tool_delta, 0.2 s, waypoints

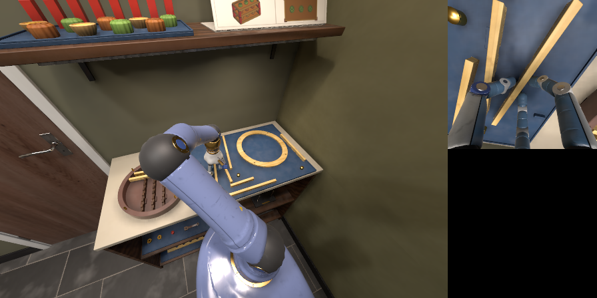R -51 653 467, 0 100 1, -99 0 -13, 27, tips 0 -21 147, 18 11 147, -19 11 147. Base. Camera 1532, 0 73 69, 100 0 0

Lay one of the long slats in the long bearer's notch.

R500500500501501500490t500505499i497498499m504497500 B500501500
